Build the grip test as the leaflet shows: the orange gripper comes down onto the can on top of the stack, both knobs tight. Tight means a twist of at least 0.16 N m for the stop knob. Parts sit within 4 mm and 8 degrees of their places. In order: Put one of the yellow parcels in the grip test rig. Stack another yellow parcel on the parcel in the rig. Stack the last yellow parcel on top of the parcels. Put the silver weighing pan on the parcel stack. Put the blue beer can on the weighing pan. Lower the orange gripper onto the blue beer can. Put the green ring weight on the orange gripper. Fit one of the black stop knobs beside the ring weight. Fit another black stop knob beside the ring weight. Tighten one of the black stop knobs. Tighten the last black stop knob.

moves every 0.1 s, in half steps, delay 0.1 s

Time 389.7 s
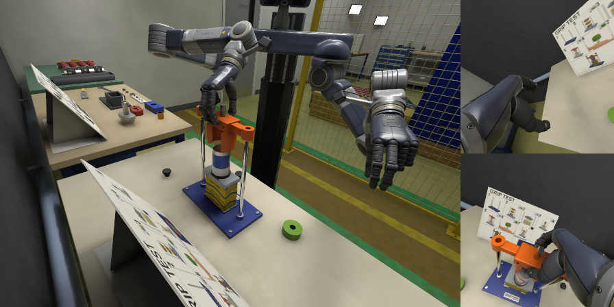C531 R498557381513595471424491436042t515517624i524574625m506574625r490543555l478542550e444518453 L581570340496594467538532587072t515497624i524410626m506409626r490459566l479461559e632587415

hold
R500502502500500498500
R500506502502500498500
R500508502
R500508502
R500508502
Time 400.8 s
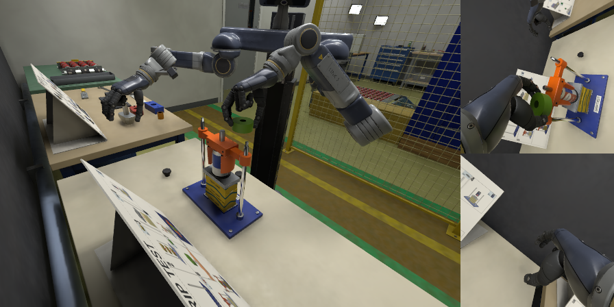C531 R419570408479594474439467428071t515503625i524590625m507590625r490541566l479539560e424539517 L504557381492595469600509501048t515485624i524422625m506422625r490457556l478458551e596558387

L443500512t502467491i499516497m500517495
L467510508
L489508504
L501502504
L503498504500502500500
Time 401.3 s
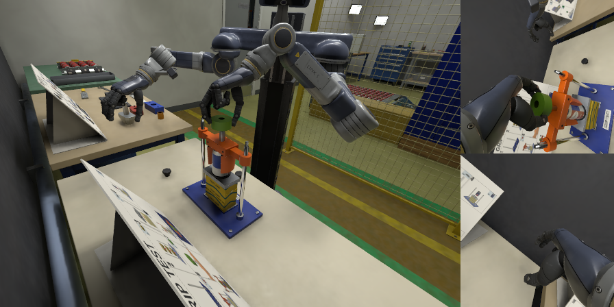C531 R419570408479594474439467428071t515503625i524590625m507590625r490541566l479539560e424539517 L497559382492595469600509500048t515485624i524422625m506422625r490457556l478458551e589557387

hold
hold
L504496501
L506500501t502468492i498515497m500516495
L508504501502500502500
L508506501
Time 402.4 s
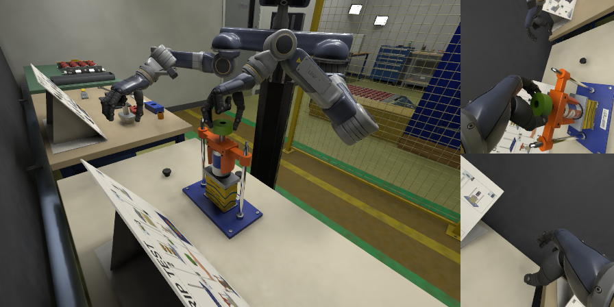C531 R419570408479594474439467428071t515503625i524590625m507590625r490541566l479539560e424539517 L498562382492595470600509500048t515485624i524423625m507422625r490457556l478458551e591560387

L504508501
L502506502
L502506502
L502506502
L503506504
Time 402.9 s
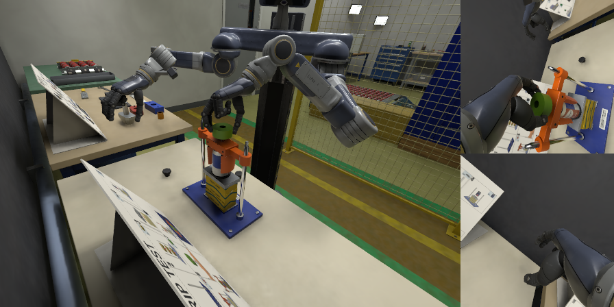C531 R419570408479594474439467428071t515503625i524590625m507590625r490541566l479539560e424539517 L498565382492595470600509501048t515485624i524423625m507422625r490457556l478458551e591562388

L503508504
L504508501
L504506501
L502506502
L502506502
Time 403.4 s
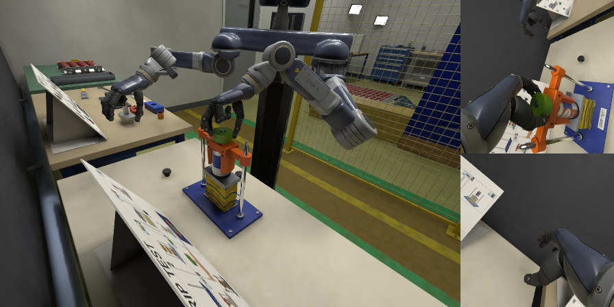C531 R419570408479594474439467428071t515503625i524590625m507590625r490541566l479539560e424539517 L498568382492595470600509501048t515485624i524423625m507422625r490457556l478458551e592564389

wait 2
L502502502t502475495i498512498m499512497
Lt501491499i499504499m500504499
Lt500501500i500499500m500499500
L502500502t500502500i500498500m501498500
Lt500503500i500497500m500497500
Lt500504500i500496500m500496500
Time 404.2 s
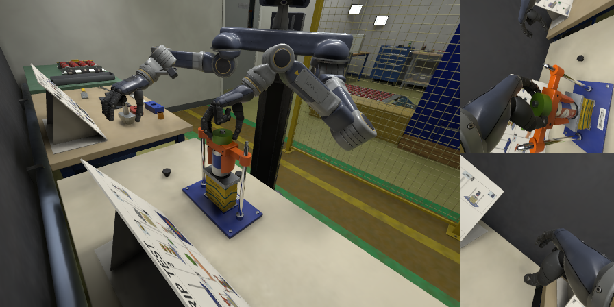C531 R419570408479594474439467428071t515503625i524590625m507590625r490541566l479539560e424539517 L498569382492595470600509501055t514488624i524419625m507419625r490457556l478458551e592565389

Lt501508500i500493500m500492500r500502504l501502502
Lt501505500i500495500m500496500l500501503
Lt501502500r500502507l500502506
Lt500499500r500500504l500501504
R504500501500498500500t500504500i500496500m500496500 L502496502t500503500i500496500m500496500r500500504l500500502
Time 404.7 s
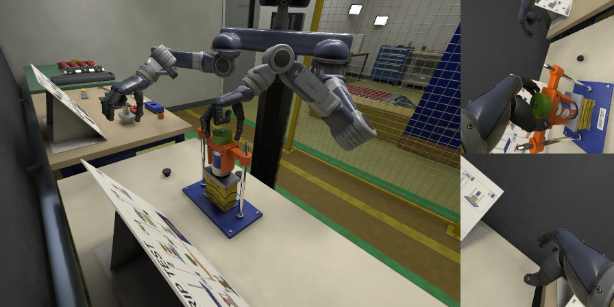C531 R419570408479594474439467428071t515503625i524590625m507590625r490541566l479539560e424539517 L498569382492595470600509501065t515494624i524414625m507414625r490459562l478460557e592565389

R511510504504490499500t500512500i500489500m500489500 L504482509l501500502
R518524507508480497500t500504500i500499500m500498500 L506470523502498502500r500500502
R528542511508472501500t500514499i500494500m499493499r500500498l500500498 L511476551510484508500r500500502l500500502e498492498
R539556515507466505500t500503500m500496500r500499500l500499500 L518490574515468516500r500501501l500500501
R548566518509462504500t500503500i500496500l500500501e509522525 L521506580518460523500r500501501
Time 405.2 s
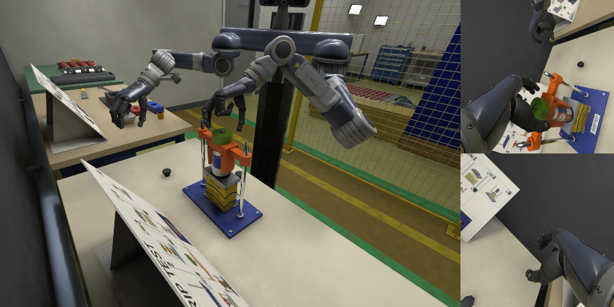C531 R425580410483596476456471415049t515516624i524581626m506580625r490540565l479539559e425543522 L500564392489596475598515514072t515497624i524410625m507410625r490459566l478460559e592564389

R550572519513460502500t500506500i500496500m500496500l500500501e508512519 L520522574520458529500t500496500i500504500m500504500
R552574517517460495500t500499500i500499500m499500500e503496504 L522538563519452525500t500488500i500511500m500511500
R551576513525462489500m500501500 L523550557517448517500t500491500i500504500m500504499r500500499
R547578512526468487500 L523562549519448503500t500499500i500502500m500502500r500499500
R541578513526476487500 L524574540523450490500t500501500i500501500m500501500r500499500
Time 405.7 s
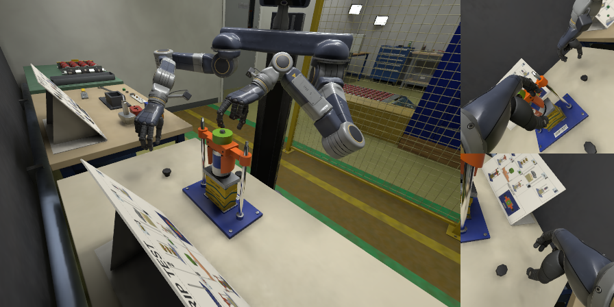C531 R439601415495599491488490401048t515515624i524579626m506579625r490540566l479539560e425544522 L506576409481597484577525558057t515488625i524416625m507416625r490460566l479461559e588577395

R532576510519484492500e493516471 L526586532523456480500t501487499i499508500m499508500r500500499l500500499
R524572508509490496500e498526476 L529594525522462478500t500498500i500503500m500503500r500501500l500500501
R515556505504494499500 L530598519517470483500t500492499i500505499m500505499l501500500
R509538503 L525600516512476490500t499503500i500499500m500499500r500500501l501500501e530548533
R504520501 L520598511507484495500i500499500e545544533
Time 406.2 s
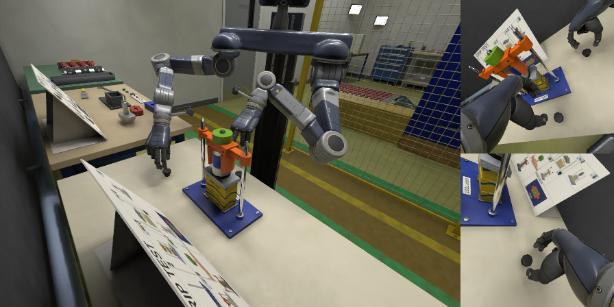C531 R445619417500600500497500400049t515515624i524579626m507579625r490540566l479539560e424550517 L513602416499600499555502584044t515481624i524423625m506422625r490460566l479460559e587589403

L515592505e551538533
L509574503500498500500t500502500e543528527
L505550503
L502524502
hold
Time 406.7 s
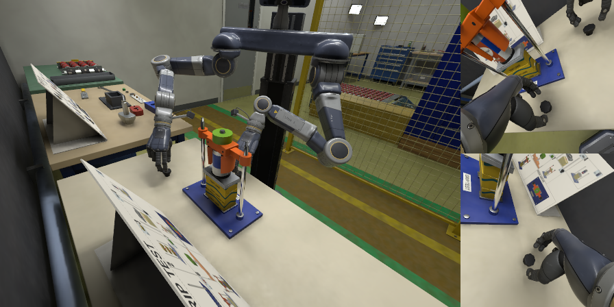C531 R445620417500600500497500400049t515515624i524579626m507579625r490540566l479539560e424550517 L515620417500600500552500586049t515485624i524421625m506421625r490460566l479461560e596596409

L502500502
hold
R502500502 L502500500
R502514502 L502514500
R500528500500502498500t500503500i500497500m500497500 L502528500t500497500i500503500m500504500
R500530500t500505500m500498500 L500530500t500495500i500502500m500502500r500500499
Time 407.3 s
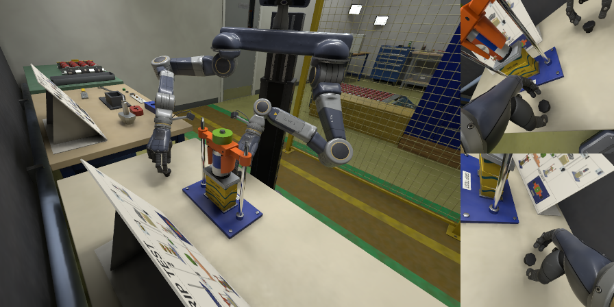C531 R445623417500600500496500400048t515515624i524578626m507578625r490540566l479539560e425553517 L515623417500600500552500585048t515485624i524422625m506422625r490460566l479461560e598597410

R502526502t500503500m500498500 L500526500t500498500i500503500m500502500r499500500
R504514501t500505499i500497499m500497499l500500499 L502514502t500496500i500502500m500502500r500500499
R502504502t500499500i500499500m500499500l501500500 L504504501500500500500t501490498i500505499m500505499r500500497l500500497
Rt500499500 Lt500501500i500500501m500501500r500499500l500501500
Rt500502500i500497500m500497500 Lt500499500i500503500m500503500r500500501
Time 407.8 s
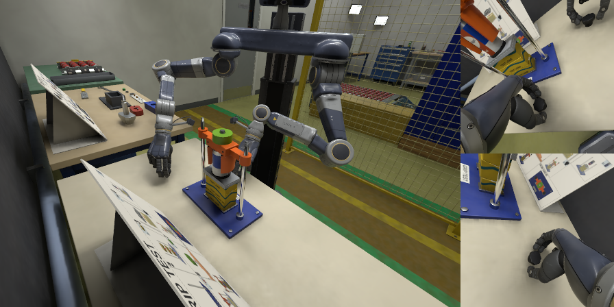C531 R445627417501600500496500400041t515519624i524575625m506576625r490540566l479539560e425556517 L515627417500600500552500585035t516476623i524426625m506426625r490460564l479461558e599598411

Rt500511500i500488500m500488500 Lt499493501i500510500m500510501
Rt500511500i500488500 Li500513500m500511501
Rt500511500i500489500m500489500 Lt500490500i500511500m500511500
Rt500502499i500498499m500499499 Lt501497499i500499500m500500499l500499500
Rt501509497i499497498m500498498r500501498l500500498 Lt502490496i499500498m500501497r500500498l500499498
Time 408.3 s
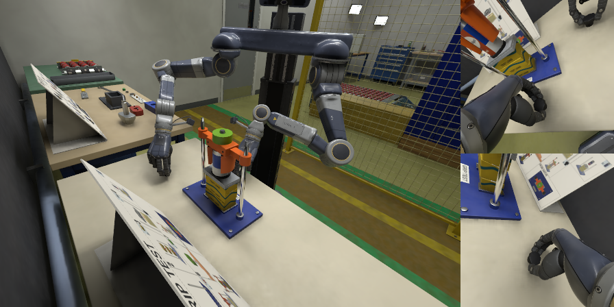C531 R445627417501600500496500400025t515525625i524565626m507566626r490540566l479539560e425555517 L515627417500600500552500585026t515475625i524435626m506434626r490460566l479461560e599598411

Rt502516495i498494497m499495497r500500497l500500497 Lt502483494i498504497m500504496r500500497l501500497
Rt502517495i498492498m499493497r500500497 Lt501485496i499507498m500507497r500500497l501500497
Rt501516496i499490498m499492498r500500497l501500497 Li499510498m500509498r500500497l501499497
R502496502r500500497 Lr500500497l501500497
R502494500m500492497r500500497l501501498 L500496500t501486496i499508498r500500497l500500498
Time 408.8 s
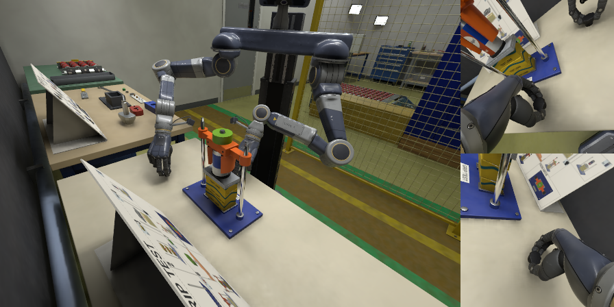C531 R445627417501600500496500400024t515527624i524566626m506566625r490540561l479539555e425555517 L515627417500600500552500585024t515473624i524434625m507433625r490460561l479460555e599598411

Rr500500497l500500498 Lt501484496r500500497l500500498
hold
Rt502517495r500501498l500500498 Lr500499498l500499498
hold
R502498502 L502498502
R502492502r499501499l500501499 L502494502m499508497r499499499l500499499e499490496
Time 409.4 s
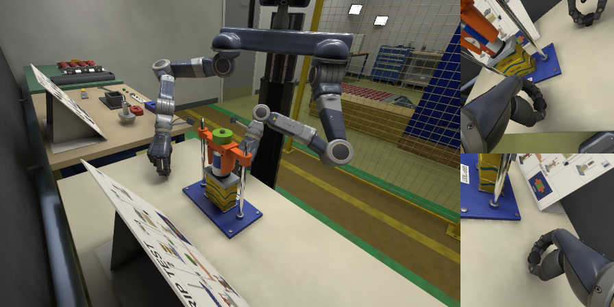C531 R445626417501600500496500400024t515526624i524565626m506565625r491541558l479540552e425555517 L515626417500600500552500585024t515473624i524434625m507433625r491459558l479459552e599598411

R502484502e499480496 L502484502e499480496
R502474502e499470496 L502474502e500472498
R502464502i498491497r500501499l500501499e500464498 L502464502t501485496r500499499e500464500
R502454502e500458498 L502454502e498458500
R502446502e500452498 L502446500e496456499
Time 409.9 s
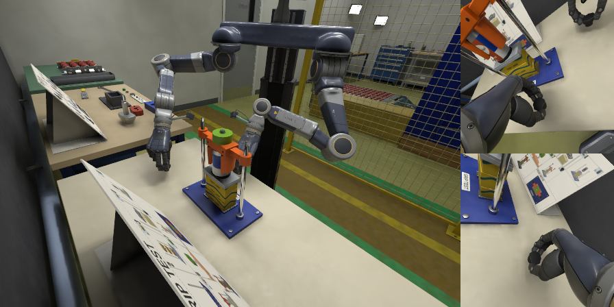C531 R445618417501600500496500400024t515526624i524565625m506565625r490542556l478541551e425547516 L515618417500600500552500585024t515473624i524434625m506433625r490458556l478459551e599589411

R502446500e498452498 L502448500e495458497
R502456500e500460498 L502458502e498460498
R502460502e500464498 L502462502e500462500
R502462502e500464498 L502462502e500462500
R502462502e500464498 L502462502e500462502
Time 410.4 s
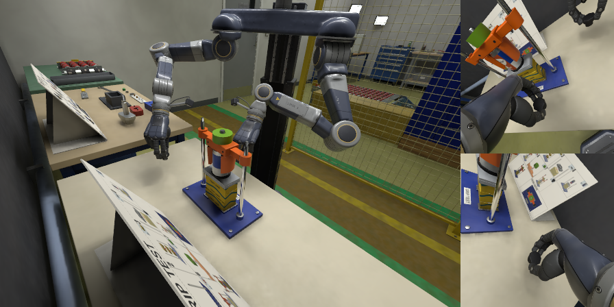C531 R445606417501600500496500400024t515526624i524565625m506565625r490542556l478541551e425535517 L515606417500600500552500585024t515473624i524434625m506433625r490458556l478459551e598578410

R502460500e500462498 L502460502e500460500
R502458500e500460498 L502458502e500460500
R502460502e500460498 L502460502e500460500
R502458502e500460498 L502460500e500460500
R502460502e500462498 L504462499e500460500
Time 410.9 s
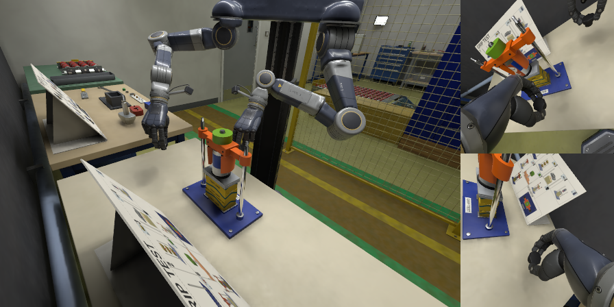C531 R445595417501600500496500400024t515526624i524565625m506565625r490542556l478541551e425524517 L515595417500600500552500585024t515473624i524434625m506433625r490458556l478459551e598567410

R502460502e500462498 L504462501e500462500
R502462502e500464498 L502462502e500462500
R502460500e500462498 L502460502e498462500
R502460502e499462496 L502462502e498462500
R502462502e500464498 L502464502e500462500
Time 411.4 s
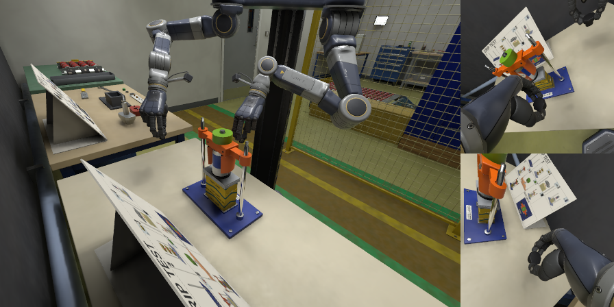C531 R444584417501600500496500400024t515526624i524565625m506565625r490542556l478541551e425513517 L515584417500600500552500585024t515473624i524434625m506433625r490458556l478459551e598557410

R502462502e500464498 L502464500e500462500
R502462502e499464496 L502462500e500462500
R504464501e499464496 L502462502e500462502
R504470501e501468496 L502470502e503462504
R502480500e501478496 L502482502e505470503
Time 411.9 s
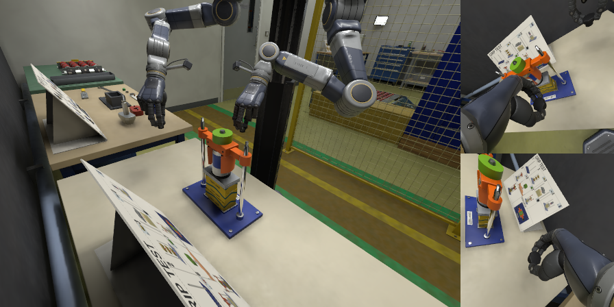C531 R445575417501600500496500400024t515526624i524565625m506565625r490542556l478541551e425503517 L515575417500600500552500585024t515473624i524434625m506433625r490458556l478459551e599546411

R502490500 L504492501
R502496502
hold
Rt501517496m500494498r500501499
Lt500485496i498508498r500499499
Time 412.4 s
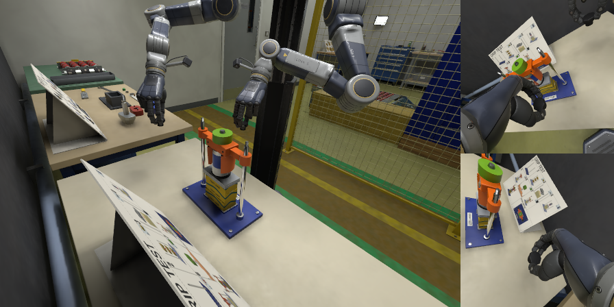C531 R444574417501600500496500400024t515526624i524565625m506566625r490543556l478541551e425502516 L515574417500600500552500585024t515473624i524434625m506433625r490458556l478459551e599545411

R504496501500498502500 L502496500
R513490496500484500500 L502492487500494500500
R526482489500468500500 L503486473500488500500
R540474485500458500500 L506478452500484500500
R551466479500450498500 L504470434500482500500
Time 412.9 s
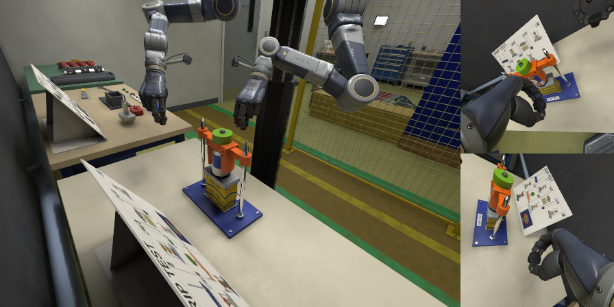C531 R449570415501600500517500401024t515527624i524565625m506566625r490543556l478541551e423497512 L515571411500600500545500589024t515473624i523434625m506433625r490457556l478459551e598544410

R555462476500448498500 L504466422500480500500e494478477
R557462475500448500500 L505464414500478500500e493472471
R557464477500446500500 L502462412500478500500e489472472
R557466477500446498500 L500462413498478502500e485472474
R558466475502448498500 L500462413498478502500e483470475
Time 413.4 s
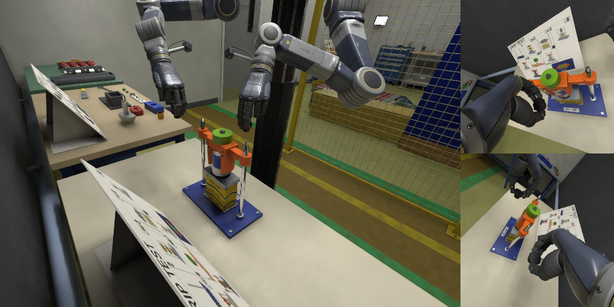C531 R464561408501600501563500422024t515527624i524565625m506566625r490543556l478541551e422497499 L515562387500600500526500597024t515473624i523434625m506433625r490457556l478459551e596537403

R562466474502448500500 L499462415500478500500e481466473
R566470472500448500500 L497466419500482500500e479466475
R566476470500452500500 L499474425498484500500e484472479
R553490478500466500500 L500490443498488500500
R534506488500482500500 L500506465
